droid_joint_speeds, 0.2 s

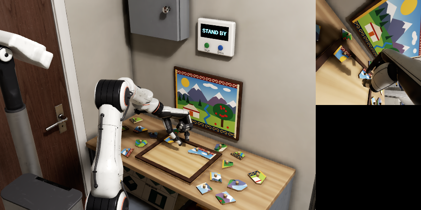R joints -17 21 101 -75 63 47, 669 10 80, -13 -46 -88, 93 -36 5, 10, tips 21 44 177, 22 88 178, 9 62 103, -14 57 93, -30 56 83. Torso joints 435. Base. Camera -583 -567 952, 78 44 -45, 47 -88 -5

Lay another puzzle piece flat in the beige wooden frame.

[-0.28, -0.33, 0.33, 0.24, -0.22, 0.29, 0.93, 0.000, 0.000, 0.000, 0.000, 0.000, 0.000, 0.002, 0.000, 0.006, 0.000, 0.000, 0.000, 0.001, -0.006, 0.004, 0.000, 0.000, 0.000, 0.00]
